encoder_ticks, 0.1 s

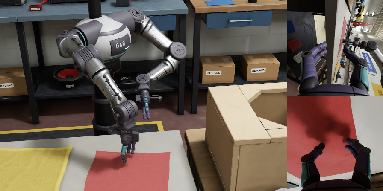R joints 104 27 16 55 -28 -52 -114, 422 -313 922, -1 0 -100, -34 94 0, 40, tips 0 -26 96, 8 25 97, -8 25 97. L joints 53 25 73 112 -33 51 93, 302 -67 926, 67 -68 -30, 21 -21 96, 31, tips 0 21 96, 8 -21 97, -8 -21 97. Torso joints 405. Camera 1204 -1132 1760, -57 67 -47, 77 64 -2
3227,2353,2227,2673,1729,1457,749,40,0,-26,96,8,25,97,-8,25,97,2655,2327,2883,3327,1678,2629,3107,31,0,21,96,8,-21,97,-8,-21,97,405

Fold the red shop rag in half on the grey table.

3213,2351,2231,2662,1731,1460,746,40,0,-26,97,8,26,97,-8,26,97,2655,2327,2883,3327,1678,2629,3107,32,0,22,96,8,-22,97,-8,-22,97,405
